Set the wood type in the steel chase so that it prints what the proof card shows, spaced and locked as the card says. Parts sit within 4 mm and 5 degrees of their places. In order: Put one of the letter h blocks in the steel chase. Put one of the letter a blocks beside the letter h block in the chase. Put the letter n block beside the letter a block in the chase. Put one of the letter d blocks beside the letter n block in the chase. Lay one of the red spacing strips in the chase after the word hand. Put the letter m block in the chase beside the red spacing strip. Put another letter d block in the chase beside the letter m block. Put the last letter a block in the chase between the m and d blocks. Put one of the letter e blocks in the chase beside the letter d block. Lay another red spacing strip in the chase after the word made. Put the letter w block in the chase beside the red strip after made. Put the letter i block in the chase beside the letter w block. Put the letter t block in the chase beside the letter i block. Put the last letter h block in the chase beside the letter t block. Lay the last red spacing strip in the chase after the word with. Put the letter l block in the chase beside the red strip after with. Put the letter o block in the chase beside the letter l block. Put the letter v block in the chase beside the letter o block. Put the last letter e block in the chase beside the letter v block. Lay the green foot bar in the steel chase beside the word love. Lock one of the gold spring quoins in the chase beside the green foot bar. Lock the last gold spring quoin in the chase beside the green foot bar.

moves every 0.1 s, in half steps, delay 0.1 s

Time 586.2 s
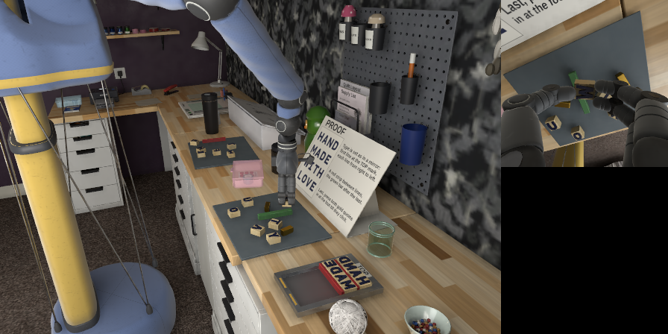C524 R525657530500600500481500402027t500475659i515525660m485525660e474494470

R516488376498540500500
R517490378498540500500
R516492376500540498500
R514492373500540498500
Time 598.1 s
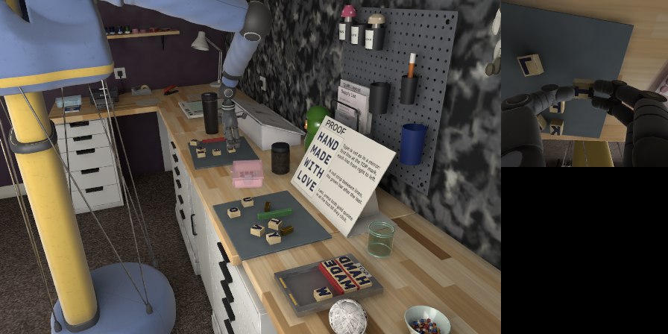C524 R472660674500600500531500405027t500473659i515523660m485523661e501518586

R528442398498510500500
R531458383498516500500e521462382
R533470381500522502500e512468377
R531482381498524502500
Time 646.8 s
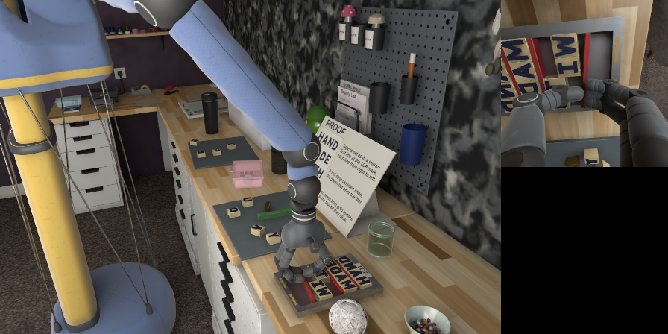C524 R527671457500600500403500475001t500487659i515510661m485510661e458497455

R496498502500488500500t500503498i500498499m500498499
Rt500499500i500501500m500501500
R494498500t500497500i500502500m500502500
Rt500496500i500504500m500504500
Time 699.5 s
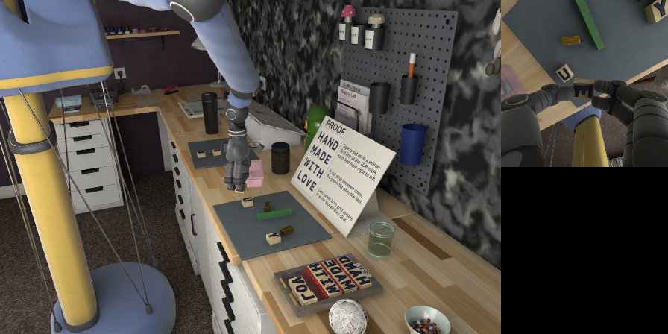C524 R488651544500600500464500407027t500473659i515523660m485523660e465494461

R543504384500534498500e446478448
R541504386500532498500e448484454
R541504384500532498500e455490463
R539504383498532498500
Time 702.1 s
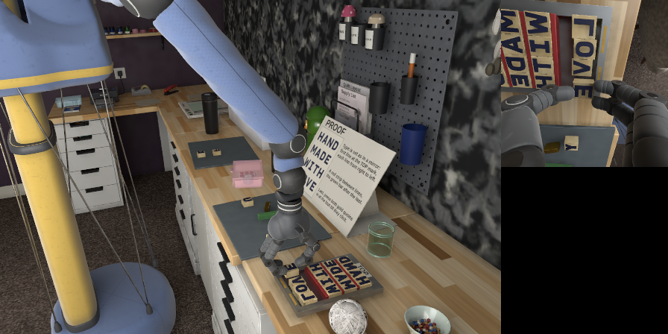C524 R519667461500600500405500468027t500473659i515523660m485523660e451492449

R500498500
R502500496
R504500494
R502498494
R500504496
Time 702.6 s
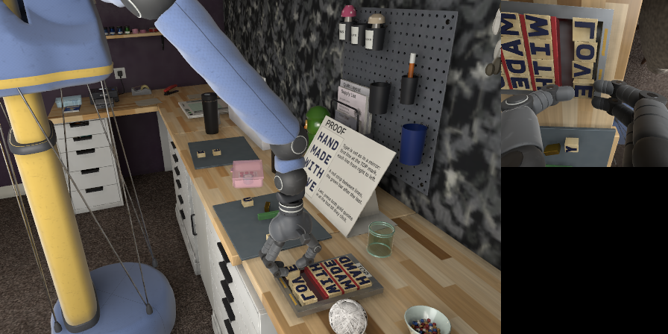C524 R519667460500600500405500468027t500473659i515523660m485523660e452493450

R498510496
hold
R500500496
hold
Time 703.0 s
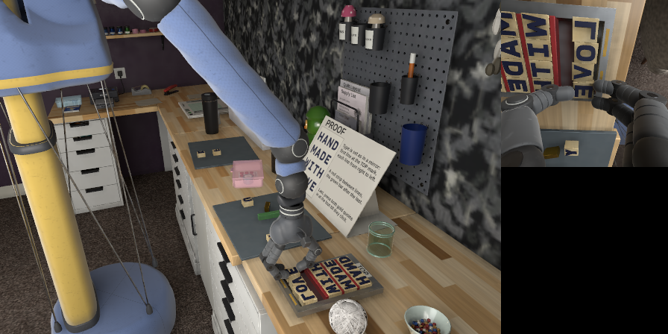C524 R520669460500600500405500468027t500473659i515523660m485523660e453494451

hold
R498502498
R498508500t500508496i500495498m500495498
Rt500503499i500498499m500498499
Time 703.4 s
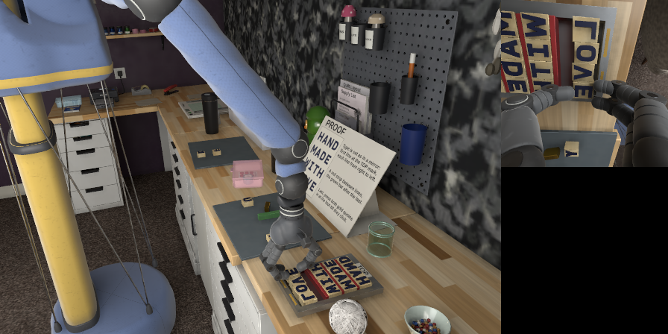C524 R520670460500600500405500468027t500473659i515523660m485523660e454494451

Rt500499500i500501500m500501500
R496496500t500498500i500502500m500502500
Rt500496500i500504500m500504500
Ri500505500m500505500
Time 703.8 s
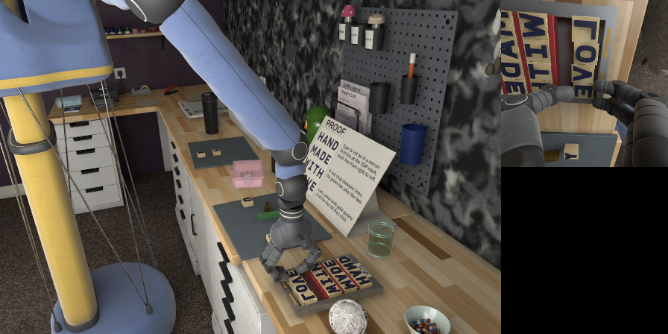C524 R520671459500600500405500468031t500471659i515525660m485525660e454495451

Rt500498500
hold
Rt500501500
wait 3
R496492494505500484500
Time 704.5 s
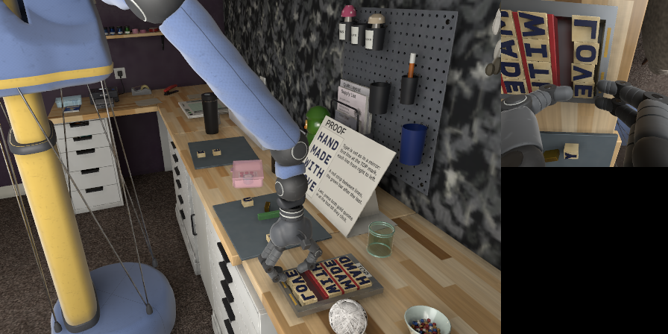C524 R520671460500600500405500468036t500470659i515528660m485528660e454495451

R495488490512500469500t500496500i500504500m500504500
R499482486513500465500t500491504i500510506m500510506
R507482487511500467500
R513488493508500479500
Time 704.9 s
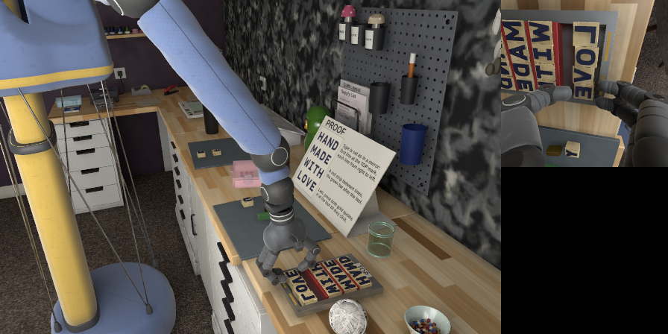C524 R521669458520598506407521468047t500464661i515535664m485535664e443490443

R518496501503500492500
R533498509t500499501i500501500
R539496511
R529496510
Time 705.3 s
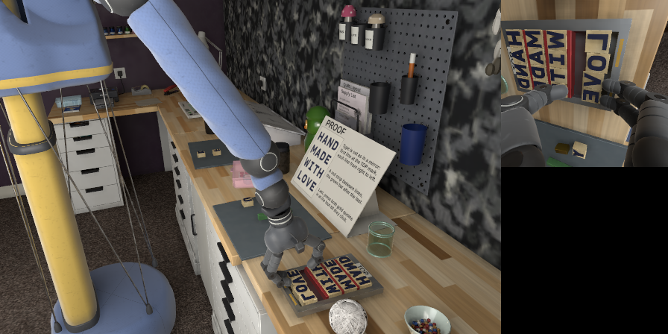C524 R527668458526596509409527469054t500461664i515538666m485538666e445492445

R513496507t500499501
R504494504
hold
R498496502
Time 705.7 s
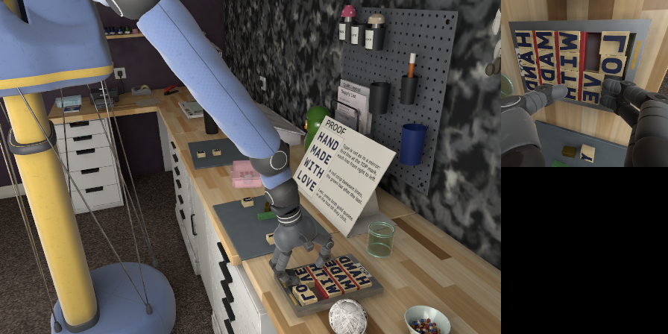C524 R530668459526596509409527469056t500460665i515539666m485539666e446492446

hold
hold
hold
R477494494
R459492485
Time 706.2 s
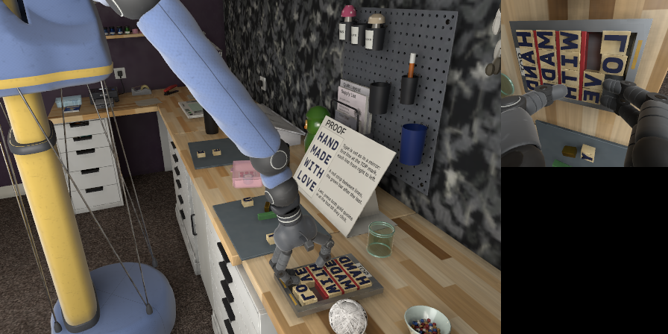C524 R530668459526596509409527469056t500460665i515539666m485539666e445492445

R460492473
R477494466
R500496448
R519496434
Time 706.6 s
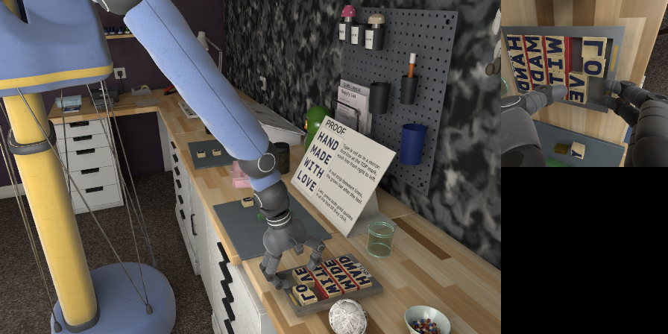C524 R524668453526596509409527469056t500460665i515539666m485539666e442490443

R524498448
R522498474
R530498500
R537496513
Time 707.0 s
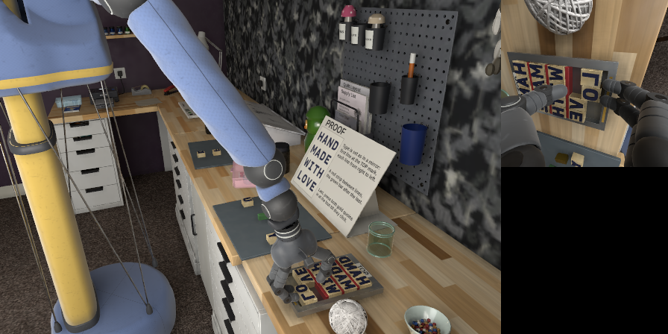C524 R529668443526596509409527469056t500460665i515539666m485539666e445492445

R529496512
R515496507
R504496504
R500496502
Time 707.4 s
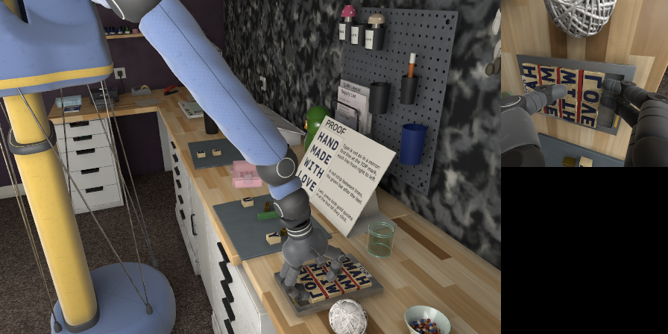C524 R535668445526596509409527469056t500460665i515539666m485539666e447494446

hold
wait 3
Ri500499500
hold
hold
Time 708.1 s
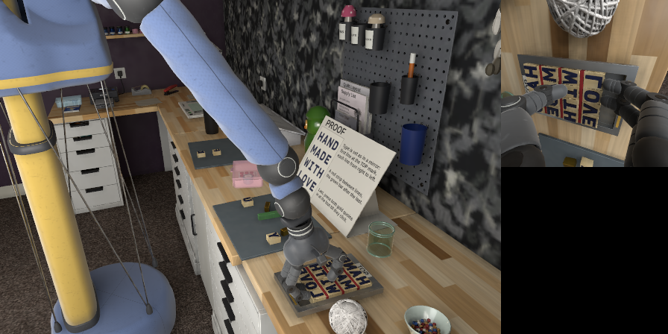C524 R535668445526596509409527469056t500460665i515539666m485539666e447494447

R494496498m500499499
R490492497
R490478499
R492462503
R490448525m500501501
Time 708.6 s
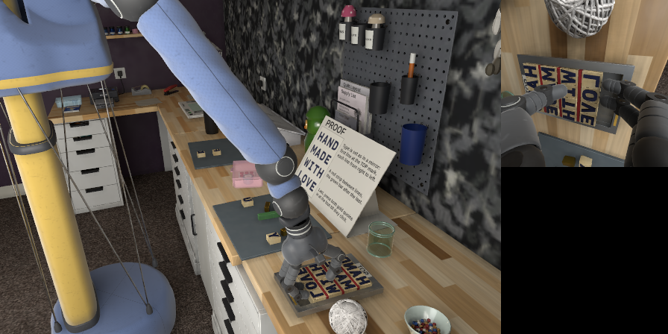C524 R534667445526596509409527469055t500460665i515538666m485538666e446493445

R486446551500498500500t500502497i500496494m500496495
R483458586500488502500t500512494i500488494m500488495
R478476610498476504500i500489495m500488495
R479486620496460506500i500490498m500490498
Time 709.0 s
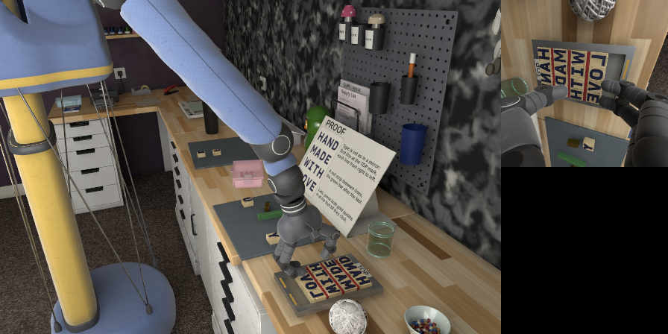C524 R531656459525596510411527463042t500466661i515531661m485531661e440487441

R479492622495446510500m500494499
R478494624495440510500t500502500i500495500m500495500
R476496626493438511500t500503500i500496500
R476498624491438509500i500500499m500500499e562520543
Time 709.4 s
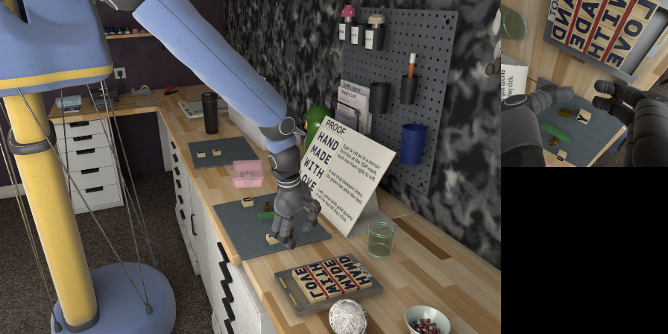C524 R526655486514598513432520430028t500472659i515523660m485523660e446490445

R478500626491438509500t500505498i500499499m500499499
R478500632490436507500t500500499i500499500m500499500
R476506632490438505500t500502499i500497500m500496500
R474510626488440505500t500501501i500499501m500499501
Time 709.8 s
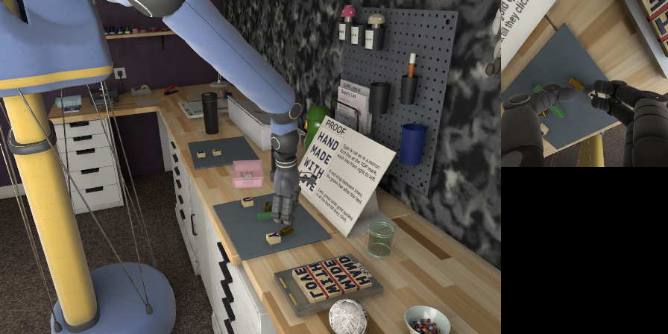C524 R522655510505599511466512407023t500476658i515522659m485522660e456492453

R472512625488440503500t500503500i500499500m500499500
R476522602490446501500t500501501i500500501m500501501e568524575
R480532576492454501500m500501500
R489530543494468498500
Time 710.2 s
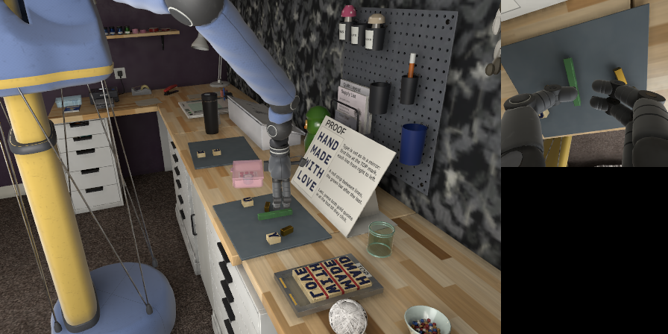C524 R516661538499600503514503401020t500477658i515521660m485520660e474499472

R493526515496480498500
R494514502
R496504500500498500500
hold
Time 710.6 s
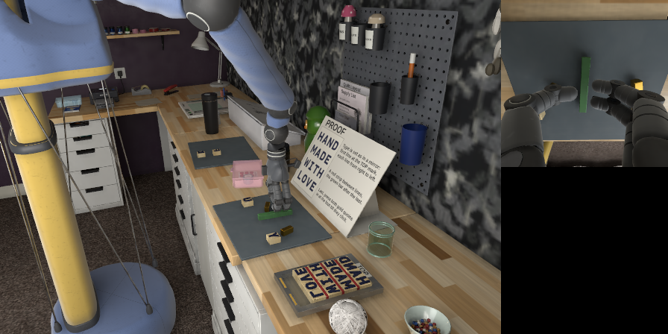C524 R515666541500600500527500404021t500477659i515521660m485521660e477501475

hold
hold
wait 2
R496498498
hold
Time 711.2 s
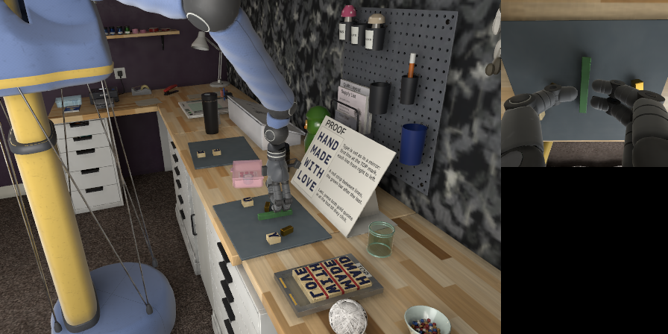C524 R515666541500600500527500404021t500477659i515521660m485521660e477502475

hold
hold
R492500499
R486506497
R488512497
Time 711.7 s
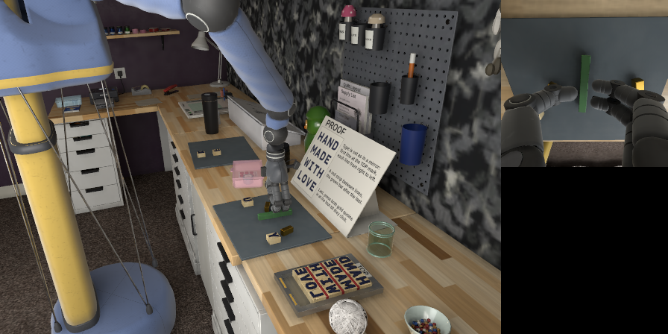C524 R514667541500600500527500404021t500477659i515521660m485521660e477502475

R494514498
R498514500
R498514500
R498510500
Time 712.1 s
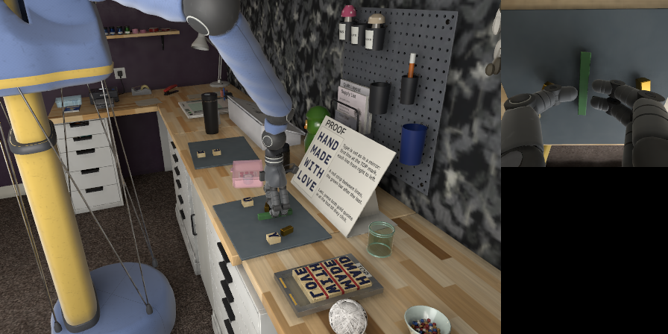C524 R514671540500600500527500404021t500477659i515521660m485521660e477504476

R498504500
R498500500
hold
Rt500504500i500495500m500496500
Rt500505500m500495500
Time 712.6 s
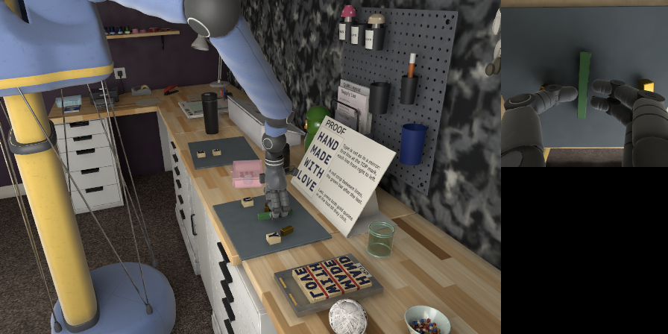C524 R514672540500600500527500404021t500477659i515521661m485521660e477505476

Rt500505500i500494500m500495500
Rt500504500i500494500m500495500
Rt500503500i500494500m500495500
Rt500499500i500499500m500495500
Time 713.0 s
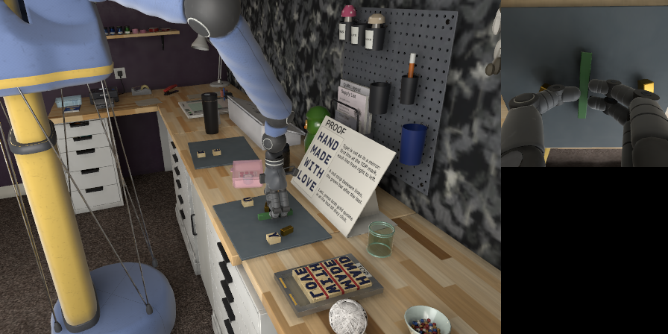C524 R514672540500600500527500404009t500482659i515514661m485515660e477505476

Ri500500499m500495500
R496498502t500502498i500497498m500499499
Rt500505498i500496498m500499499
Rt500506497i500495498m500498498
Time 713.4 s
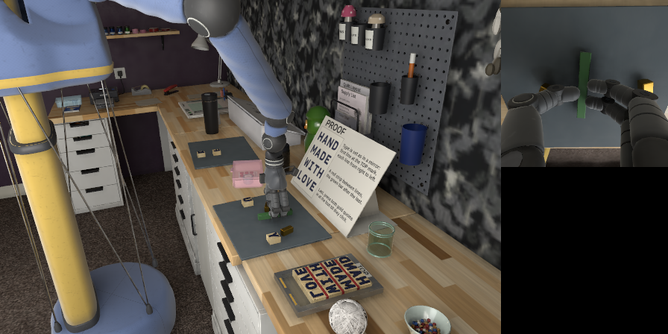C524 R514672540500600500527500404009t500481659i515513660m485512661e477505476

hold
Rm500497498
Rt500506497i500495498m500496498
Ri500494498
R498496500
Rt500508496i500493497m500495497
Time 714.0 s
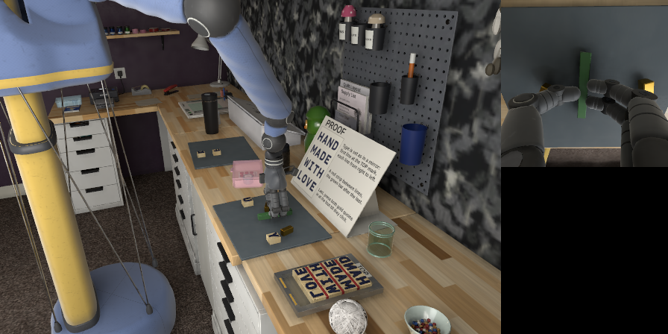C524 R513672540500600500527500404008t500482659i515513660m485513660e477505476

R498496502
Rt500509495i500492496m500494496
hold
R498496500
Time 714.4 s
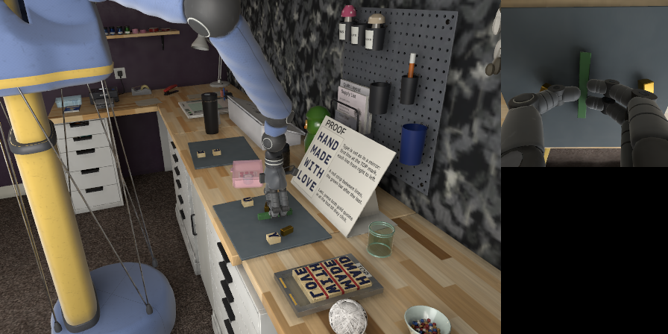C524 R514672540500600500527500404008t500482659i515513661m485513660e477504476

R498494500
R498480500
R498462498
R498450480
